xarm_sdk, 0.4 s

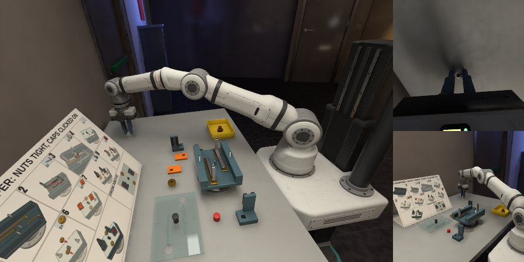R 731 -324 28, 0 1 -100, -99 17 0, 16. Base. Camera 481 508 474, -9 -86 -51, -99 14 -6
arm.set_servo_cartesian([730.9, -323.5, 28.2, 179.9, 0.4, -99.9])
arm.set_gripper_position(123)
base.move(0.0, 0.0, 0.0)

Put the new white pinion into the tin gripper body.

arm.set_servo_cartesian([721.8, -314.8, 50.7, 179.8, 0.4, -99.8])
arm.set_gripper_position(0)
